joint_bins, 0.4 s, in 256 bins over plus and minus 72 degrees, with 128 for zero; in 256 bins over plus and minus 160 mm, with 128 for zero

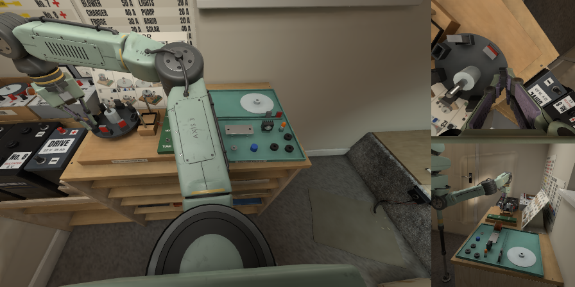R joints -3 112 -87 79 111 -97 38, 631 401 111, 0 0 -100, -72 70 0, 9. Torso joints 564. Base. Head -3 52. Camera 231 -4 467, 62 -4 -78, -6 -100 0

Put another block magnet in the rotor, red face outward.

128 128 128 129 128 128 128 0 128 128 128 128 128 128
